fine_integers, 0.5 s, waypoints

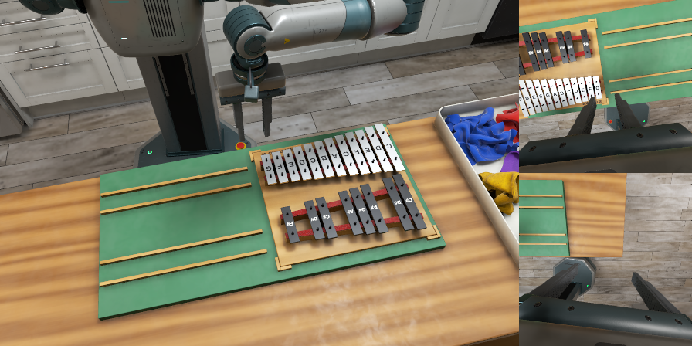R 480 -364 1141, 0 0 -100, 0 -100 0, 128. L 480 261 1011, 1 0 -100, 14 -99 0, 45. Base. Camera 1095 259 1727, -57 1 -82, 6 100 -3
47985,-36395,114065,-31407,-2,28,12800,48001,26113,101101,31316,2255,93,4477,0,0,0

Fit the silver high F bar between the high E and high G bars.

done
